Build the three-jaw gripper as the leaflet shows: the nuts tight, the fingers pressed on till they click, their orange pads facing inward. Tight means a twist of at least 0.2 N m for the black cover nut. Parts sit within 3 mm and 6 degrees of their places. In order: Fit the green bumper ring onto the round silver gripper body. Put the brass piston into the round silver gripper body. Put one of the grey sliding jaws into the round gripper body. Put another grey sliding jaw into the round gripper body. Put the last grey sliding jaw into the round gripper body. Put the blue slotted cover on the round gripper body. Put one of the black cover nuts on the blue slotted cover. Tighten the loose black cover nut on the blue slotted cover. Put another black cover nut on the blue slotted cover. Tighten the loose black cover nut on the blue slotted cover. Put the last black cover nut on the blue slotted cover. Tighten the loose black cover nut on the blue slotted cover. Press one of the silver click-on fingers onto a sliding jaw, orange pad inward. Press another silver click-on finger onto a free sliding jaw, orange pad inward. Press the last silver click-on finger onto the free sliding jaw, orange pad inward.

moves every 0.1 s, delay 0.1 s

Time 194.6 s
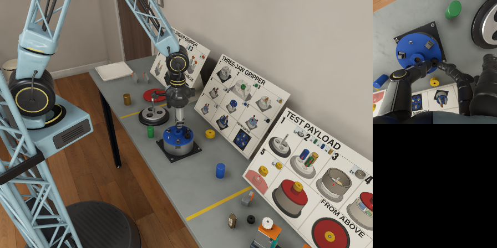C537 R494673478501600500487500599012t500480675i530615665m500516677r470614665e428509471

R499502500500554500500i500498501m500495499r500499501e496504524
R500502500500554500500
R499502500500554500500
R500502500500554501500
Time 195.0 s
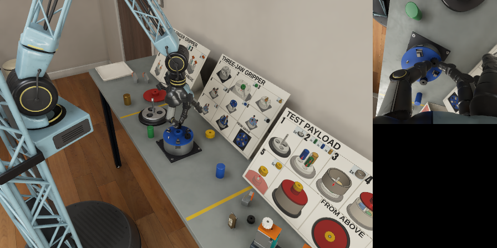C537 R494673478501600500559500580012t500481675i530613666m500516677r470614665e426510480

R499502501500554501500
R499502500500554500500
R499502500500554500500e495509528
R499502500500554500500
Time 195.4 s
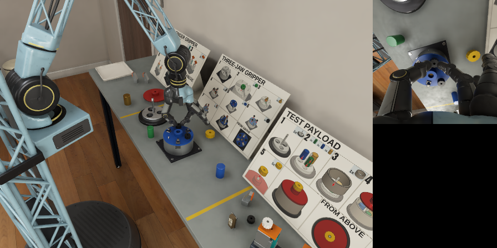C537 R494673477500600500600500508011t500481675i530613666m500516677r470614666e425512488

R500503501499554500500
R499503500500554500500
R499503500500554500500m500494498
R499503499500554500500
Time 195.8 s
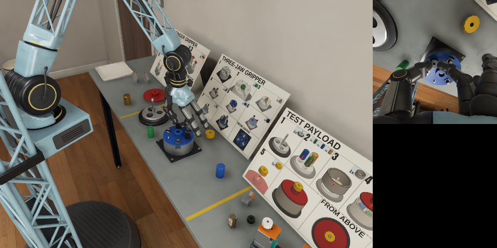C537 R494673478501600500578500437010t500482674i530613666m500516677r470613666e422515499

R499503500500553500500e496517533
R499503501500553500500
R499504501500552501500m500495499r500499500
R500505501499552500500t500502500i500498501m500494499r500498501
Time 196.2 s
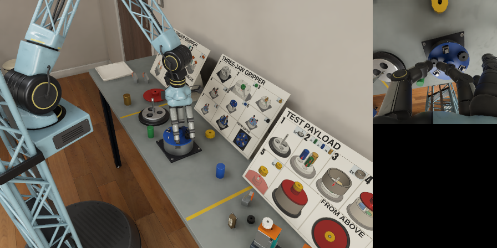C537 R494672477500600500514500401006t500484674i530613666m500513676r470613666e420521511

R501505500499552500500i500497502m500493498r500497502
R500505501500552500500t500502500i500496503m500493498r500496503
R500505501500551500500i500495503m500492497r500495503e498525530
R500505501500549500500t500503499i500495503m500490496r500495503e497527531
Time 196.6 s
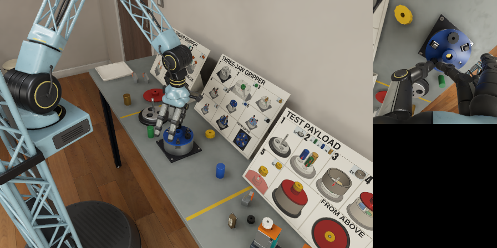C537 R494672477500600500444500417003t500485673i530610668m500512676r470610668e418528522

R500505502499545500500t500504499i500495503m500489496r500495503e499526528
R501505501500540500500t500504499i500495503m500489496r500495503e500522523
R501505501500527500500t500505498i500495503m500488495r500495503e501515515
Rt500506498i500495503m500486494r500495503
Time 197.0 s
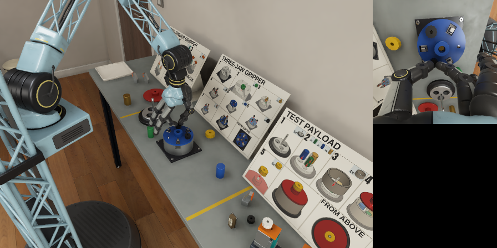C537 R494672477500600500406500466003t500486673i530604671m500512676r470604672e416537533

Ri500495502m500485494r500495502
Rt500507498i500495502r500496502
Rr500497501
Rt500503499i500504498m500489496r500504498
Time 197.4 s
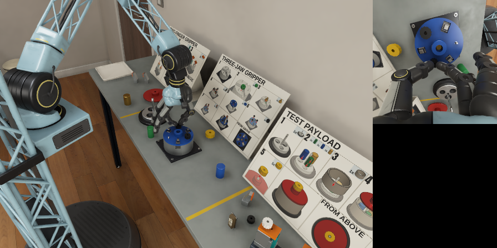C537 R494672477501600500403501475003t500486673i530597675m500513676r470598675e416539534

Rt500495501i500514492m500500499r500515491
Rt500488503i500521487m500510502r500522486
Rt500486503i500518489m500513502r500516489
Rt500484504i500512491m500514503r500512491
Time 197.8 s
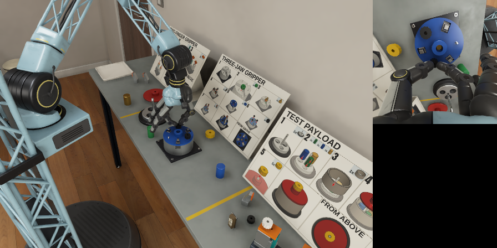C537 R494672477501600500403501475008t500485672i530613666m500517677r470614665e416539534

Rt500482505i500508493m500506501r500508494
Rt500483504
R501500500500501500500t500492502i500503497m500499500r500502498
Rt500501500
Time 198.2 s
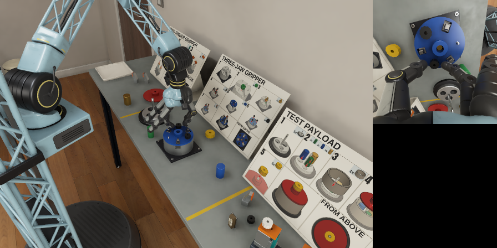C537 R494674478500600500403500476034t500468677i530619662m500526678r470625657e417539535

Rt500505499i500503497r500501499
Ri500503497r500505496
Rt500504499r500505496
Rr500502498
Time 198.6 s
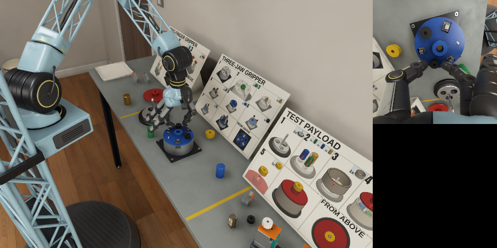C537 R494673478500600500403500476030t500471676i530616664m500525678r470624657e417539535

R500503501
R499506502i500509492m500499500
R499505502t500504500m500495500r500501499
R499502501t500505500m500495500
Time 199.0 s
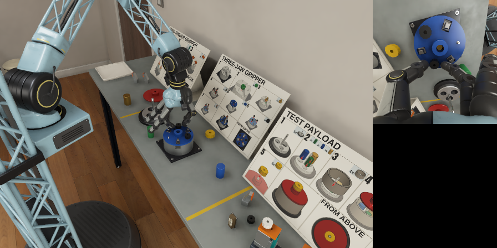C537 R494674478500600500403500476029t500472676i530616664m500525678r470623659e417540535

Rt500505500m500495500
Rt500499500m500495500
Rt500503499m500496499
Rt500515495i500502498m500479491r500499500
Rt500526489i500498501m500464481r500496504
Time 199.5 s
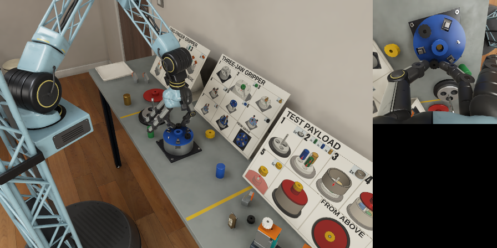C537 R493675478500600500403500476021t500475676i530620661m500519678r470623659e417540535

Rt500531485i500495504m500457474r500493506
Ri500494504r500493505
Rt500530486i500496503m500457475r500492506
Ri500498502r500494504
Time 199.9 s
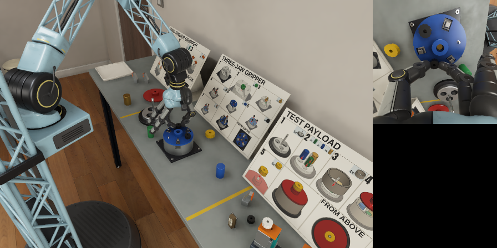C537 R494675478500600500403500476017t500478675i530610669m500518677r470614666e417540535

Rr500493504
R500499500500501500500
R500499500500510500500i500498501r500494504
R500500500500520500500i500497502r500493504
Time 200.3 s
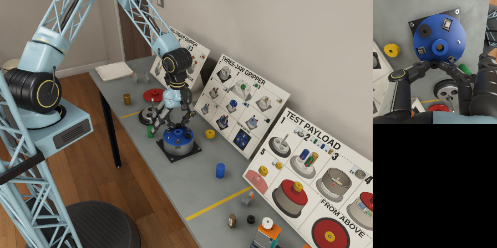C537 R494675479500600500403500477017t500478675i530609670m500518677r470606671e417540535

R500500499500518500500i500496502r500494503
R500499499500509500500r500498501
Ri500497501r500498501
Ri500496502r500497501
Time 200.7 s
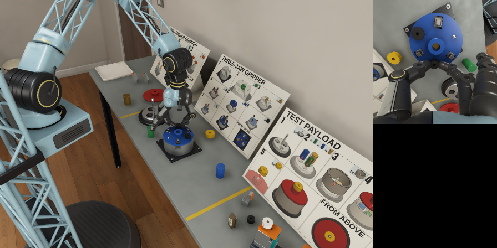C537 R494675479500600500400500496017t500478675i530604672m500518677r470600674e417543538

R499500498500501500500i500495503r500498501
R499500498500506500500i500494503r500498501
R499499498500513500500i500496502r500498501
R499499498500512499500
hold
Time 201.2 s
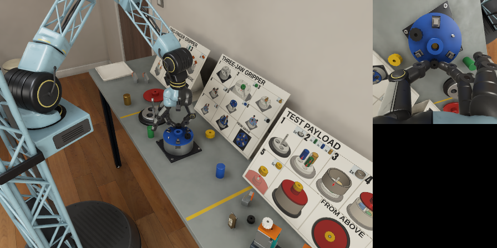C537 R494675479500600500400500504017t500477675i530598675m500518677r470597676e417544538

R499499498
hold
Rt500526489i500499500m500463480r500499500
Rt500511496m500483493
R499498498t500499500i500501500m500499500r500501500
Ri500501500m500501500r500501500
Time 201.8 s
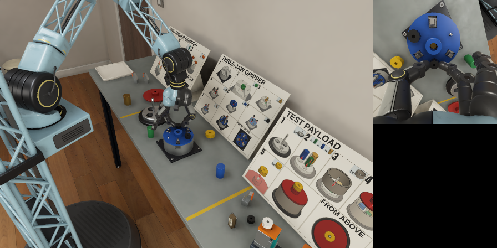C537 R494675479500600500400500509018t500477676i530596676m500518678r470595676e416544539

hold
Rt500500499m500500499
R500499500t500499499m500501499
Rt500498499m500502499
Rm500502500
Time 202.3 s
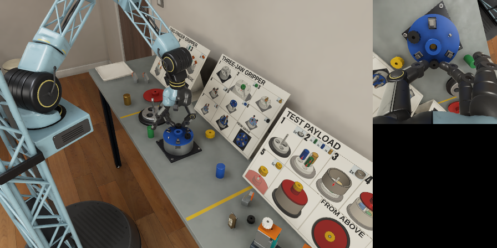C537 R494674478501600500400501509024t500474675i530597676m500521677r470596676e416544539

Rt500499500
Ri500510494m500503501r500511494
Rt500500501i500516491r500516491
Ri500520487r500516490
Rr500514490
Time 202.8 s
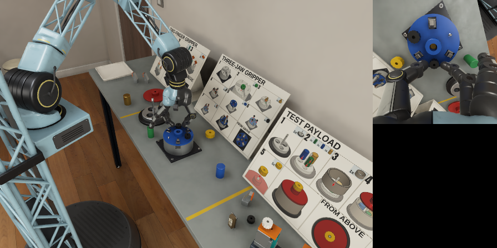C537 R494674478501600500400501509028t500472675i530610669m500524678r470608670e416544539

Ri500510492r500512490
R500498500i500509492r500510492
R500491500e495499501
R500483500r500504497
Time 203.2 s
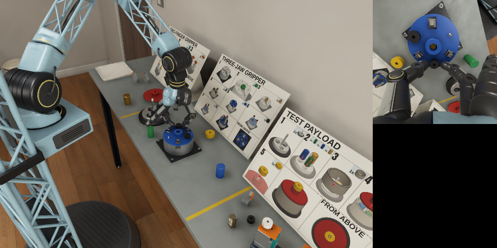C537 R494674478501600500400501509028t500473676i530620661m500524678r470621660e416544539

R500475500i500505496
R500472499
R500476500i500503497
R500484500
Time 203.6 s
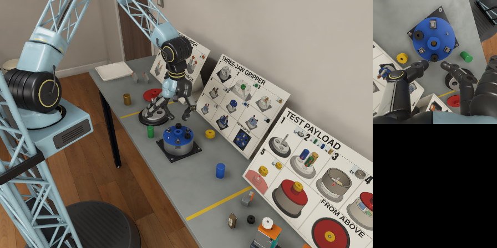C537 R494665478501600500400501509028t500473676i530624658m500524678r470625657e411540538

R500492500
hold
hold
hold
B500500499
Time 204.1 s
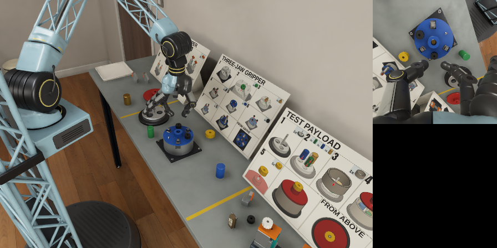C537 R493661478501600500400501509028t500473676i530625657m500524678r470625657e409538537

B500500491
B500500476
R501500498 B500500460
B500500448
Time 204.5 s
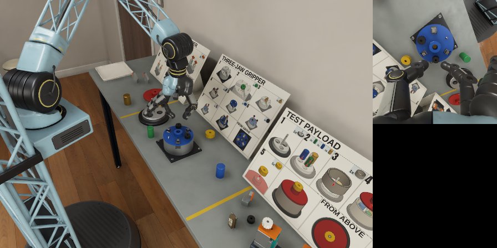C537 R495661473501600500401501514028t500473676i530625657m500524678r470625657e412538536

B500500438
R500500499 B500500432
B500500429
B500500431
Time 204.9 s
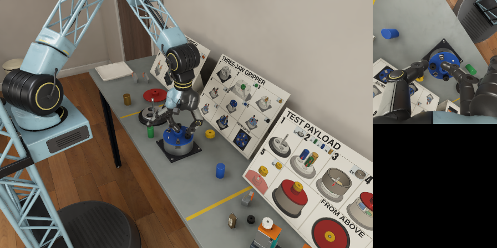C537 R500661448501600500405501531028t500473676i530625657m500524678r470625657e428538526

B500500437
B500500446
B500500458
R500500501 B500500472
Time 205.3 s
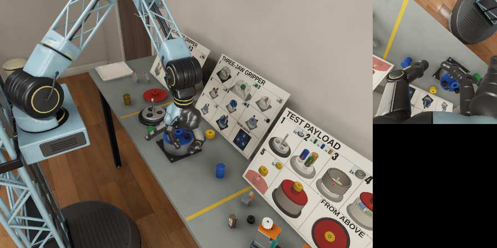C537 R500661425501600500412500547028t500473676i530625657m500524678r470625657e443538513

B499500487
R500500502
hold
hold
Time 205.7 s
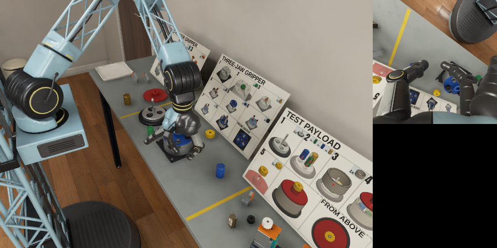C537 R499661421501600500413501550028t500473676i530625657m500524678r470625657e447538509

hold
hold
R504495502500493500500t500499500m500502500
R509491503500485500500t500496500m500505500
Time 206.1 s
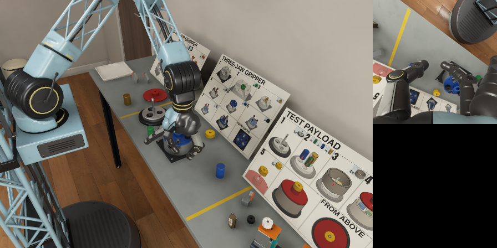C537 R499661421501600500413501549028t500473676i530625657m500524678r470625657e447538509

R512491504500478500500m500504500
R512494504500474500500
R513496504500471500500
R514496503500471500500
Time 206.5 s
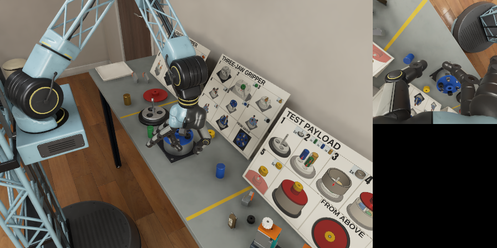C537 R504657423500600500402500519036t500469676i530625657m500529678r470625657e445533506

R515497502500471500500
R515498500500471500500e502493486
R515498499500472500500
R515499497500472500500
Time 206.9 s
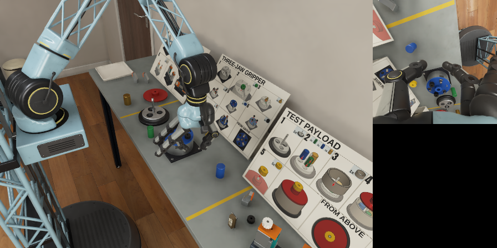C537 R510656423500600500403500476036t500469676i530625657m500529678r470625657e444529499

R516500496500471500500
R516500495500471499500
R516501494500472499500
R516501492500472500500
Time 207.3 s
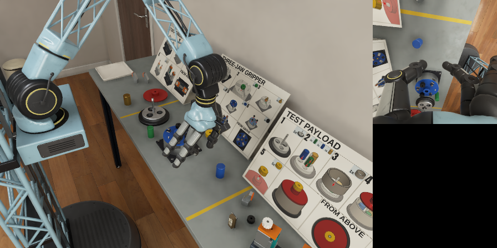C537 R517656422500600500421500439036t500469676i530625657m500529678r470625657e447527492

R516502490500471500500
R516502489501471500500e511499480
R516503488501472500500
R516504486500472500500
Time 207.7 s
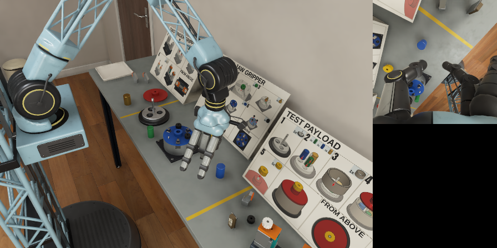C537 R523657417500600500453500412036t500469676i530625657m500529678r470625657e451526484

R517505485500471499500
R516504483500471499500
R517505481500471499500
R517506480500472500500
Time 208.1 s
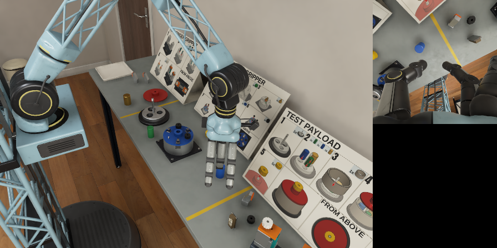C537 R530659411500600500493500400036t500469676i530625657m500529678r470625657e456526475

R517508479500472500500
R517508478501472499500
R517509476501471499500e515509474
R517510474500471499500
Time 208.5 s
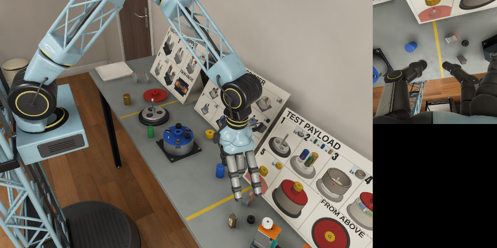C537 R538663402500600500533500406036t500469676i530625657m500529678r470625657e462529464

R518513474500471500500
R518513472500472499500
R517516470500472499500
R517519470500472499500
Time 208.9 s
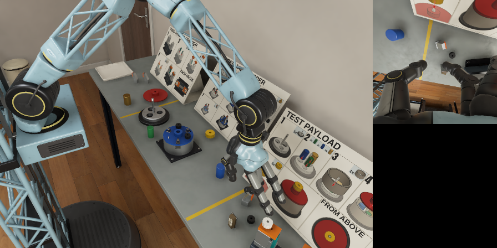C537 R544667392499600500565500424036t500469676i530625657m500529678r470625657e469534453

R518524471500475499500
R517528472500479499500
R513526479500487499500
R508521488
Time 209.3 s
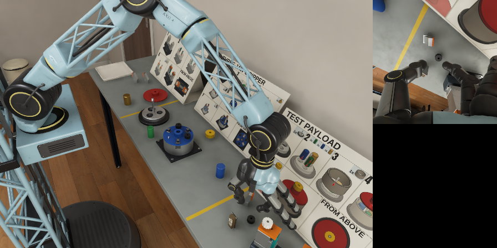C537 R552678379499600500589501455037t500469676i530625657m500529678r470625657e477542439

R503511495
hold
R500499500
R500499500500500500500
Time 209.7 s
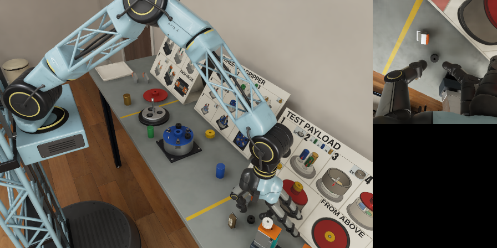C537 R554682377500600500590500457037t500469676i530625657m500529678r470625657e480547436

hold
R500500500
R500500501
hold
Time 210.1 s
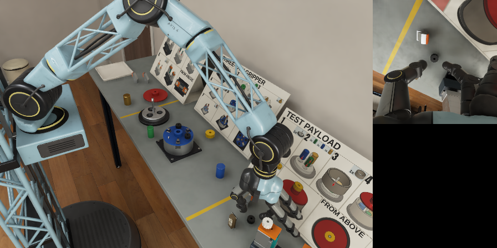C537 R554682377500600500590500457037t500469676i530625657m500529678r470625657e480547436

R500501501
R500507501
R500514501
R499517500
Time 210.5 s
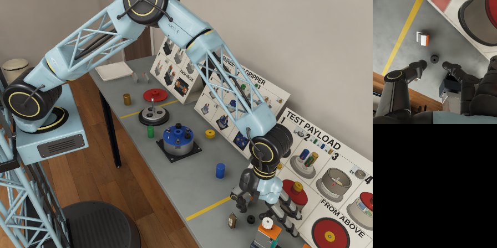C537 R554684377500600500590500457037t500469676i530625657m500529678r470625657e480547436

R499516500
R499513500
R500510501
R500505500
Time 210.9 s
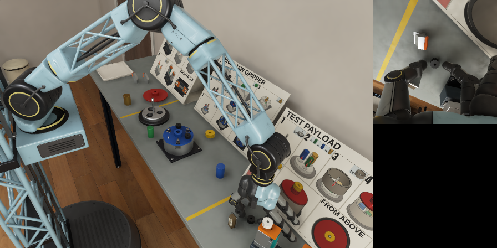C537 R554691377500600500590500457037t500469676i530625657m500529678r470625657e482550435

R500502500
hold
R500500500t500502500m500498500
Rt500505500m500495500
Rt500505500m500495500
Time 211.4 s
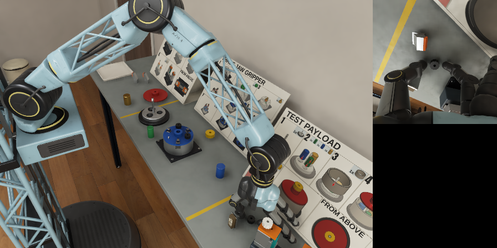C537 R554691377500600500590500457035t500469676i530625657m500528678r470625657e483551434

Rt500505500m500495500
Rt500505500m500495500
Rt500505500m500495500
Rt500505500m500495500
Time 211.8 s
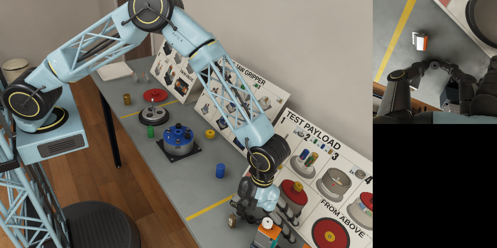C537 R554691377500600500590500457023t500475676i530625657m500522678r470625657e483551434

Rt500503499i500499501m500495498
Rt500507497i500494505m500488495r500496503
Rt500512495i500493506m500480492r500492506
Rt500513495i500492506m500480492r500493506
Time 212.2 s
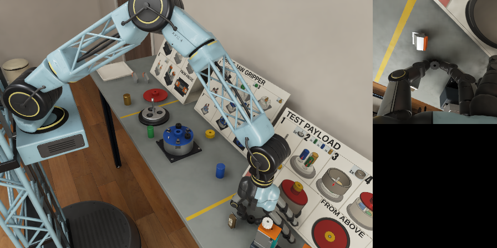C537 R554691377500600500590500457020t500477676i530623658m500521678r470624658e483551434

Rt500513495i500492506m500479492r500492506
Ri500492506r500492506
Ri500492505r500492506
Rt500511496i500492505m500483493r500492505
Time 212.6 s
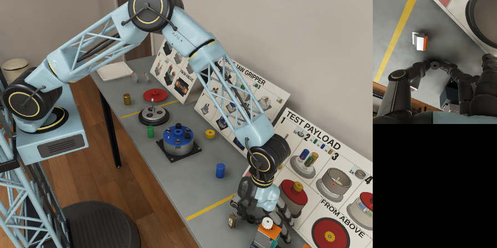C537 R554691377500600500590500457019t500478675i530612667m500520678r470612667e483551434

R500498500t500506499i500492505m500490497r500492505
R500491500t500505499i500492505m500491497r500492504
R500482500i500492505r500493504e495492507
R500478500t500506498i500493504r500494503e494490507
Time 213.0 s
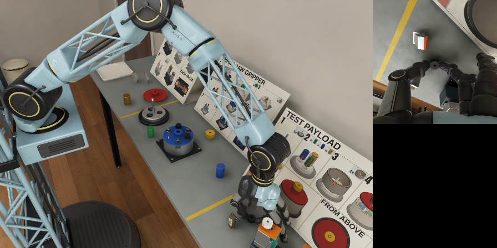C537 R554689377500600500590500457020t500477676i530602673m500520678r470603673e482550435

R500480500r500494503
R500489499
R500496500
Rr500498501
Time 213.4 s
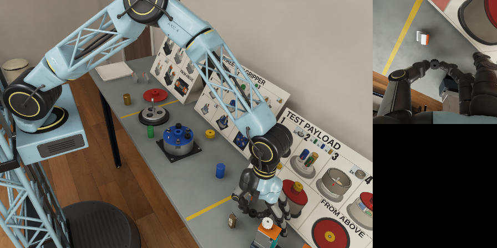C537 R554683377500600500590500457020t500477676i530597676m500520678r470597676e480547436

hold
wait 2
R496490504
R492479510500501500500
R483471521499503500500t500507498m500490497
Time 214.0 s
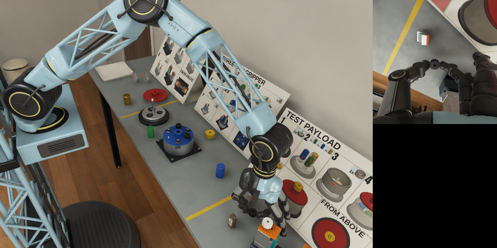C537 R553682378500600500590500457020t500477676i530597676m500520678r470595676e479546437

R475471531499504500500
R469475538500505500500t500508497m500489496
R466480541500505501500t500509497m500486495
R465485543500505501500t500510496m500484494
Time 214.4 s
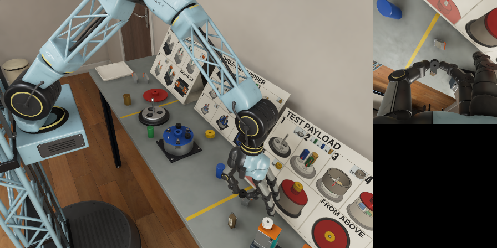C537 R544670389501600500588499452020t500477676i530597676m500520678r470595676e469533446

R465488545500505501500t500511496m500482493e469475531
R464490545500505501500t500512495m500480492e469477530
R464492545500505501500t500513495m500479491
R464494545500505501500
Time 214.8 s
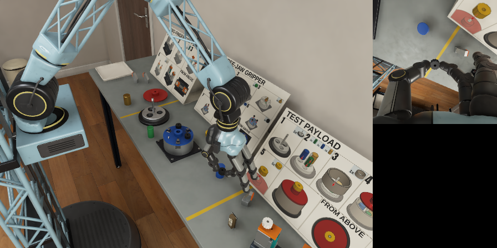C537 R529665407501600499584499446019t500478675i530597676m500520678r470595676e455522457

R464496545500505501500t500512496
R465497546500505501500
R465498546500505501500
R464500546500505501500
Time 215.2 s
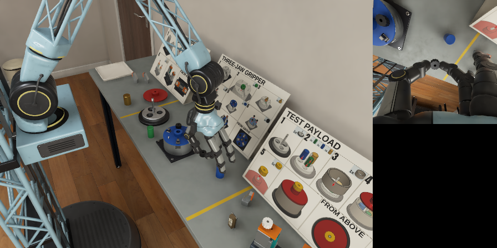C537 R514663425501600499580499439018t500478675i530597676m500520678r470595676e441513465

R464501545500505501500
R464503545500504501500
R465505545500504501500
R466508543500505501500
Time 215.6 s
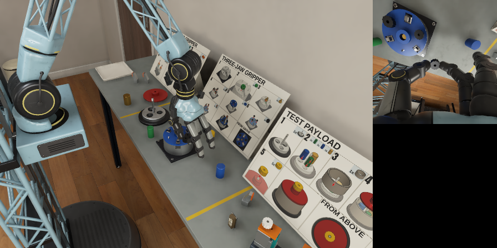C537 R499664444501600499575499434018t500478675i530597676m500520678r470595676e427507471

R468510539500504501500e481497516
R475512529500503501500
R483512520t500510496m500483493r500499500
R493508509t500512496m500481493
